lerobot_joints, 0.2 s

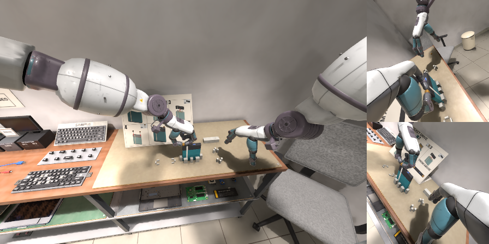R joints 3 147 -23 140 151 19 -24, 492 -368 142, 0 0 -100, 97 23 0, 119, tips 21 -14 152, 30 130 154, 6 130 154. L joints 138 18 -128 106 -44 24 139, 603 -131 132, 0 0 -100, 4 100 0, 0, tips 24 -42 133, 27 -71 135, 9 -54 92. Torso joints 473. Camera 204 -23 588, 77 -21 -61, -26 -97 0
{"right_j1.pos": 3.2, "right_j2.pos": 146.9, "right_j3.pos": -23.0, "right_j4.pos": 139.9, "right_j5.pos": 151.4, "right_j6.pos": 19.5, "right_j7.pos": -23.7, "right_grip.pos": 100, "right_thumb_x.pos": 21.3, "right_thumb_y.pos": -13.6, "right_thumb_z.pos": 151.9, "right_index_x.pos": 29.9, "right_index_y.pos": 129.7, "right_index_z.pos": 153.6, "right_middle_x.pos": 5.8, "right_middle_y.pos": 130.2, "right_middle_z.pos": 154.5, "left_j1.pos": 138.1, "left_j2.pos": 18.2, "left_j3.pos": -128.3, "left_j4.pos": 105.6, "left_j5.pos": -44.0, "left_j6.pos": 23.6, "left_j7.pos": 138.7, "left_grip.pos": 0, "left_thumb_x.pos": 24.3, "left_thumb_y.pos": -42.1, "left_thumb_z.pos": 132.8, "left_index_x.pos": 27.1, "left_index_y.pos": -71.4, "left_index_z.pos": 134.7, "left_middle_x.pos": 8.6, "left_middle_y.pos": -54.3, "left_middle_z.pos": 92.0, "t1.pos": 473.2}

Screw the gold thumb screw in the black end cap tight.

{"right_j1.pos": 3.1, "right_j2.pos": 146.9, "right_j3.pos": -23.0, "right_j4.pos": 139.9, "right_j5.pos": 151.4, "right_j6.pos": 19.5, "right_j7.pos": -23.6, "right_grip.pos": 100, "right_thumb_x.pos": 21.3, "right_thumb_y.pos": -13.4, "right_thumb_z.pos": 152.0, "right_index_x.pos": 30.0, "right_index_y.pos": 129.5, "right_index_z.pos": 153.6, "right_middle_x.pos": 5.7, "right_middle_y.pos": 130.1, "right_middle_z.pos": 154.5, "left_j1.pos": 137.2, "left_j2.pos": 18.6, "left_j3.pos": -127.3, "left_j4.pos": 105.1, "left_j5.pos": -44.0, "left_j6.pos": 25.1, "left_j7.pos": 137.1, "left_grip.pos": 0, "left_thumb_x.pos": 26.2, "left_thumb_y.pos": -55.4, "left_thumb_z.pos": 126.2, "left_index_x.pos": 29.5, "left_index_y.pos": -60.5, "left_index_z.pos": 128.4, "left_middle_x.pos": 8.6, "left_middle_y.pos": -53.3, "left_middle_z.pos": 88.6, "t1.pos": 473.2}
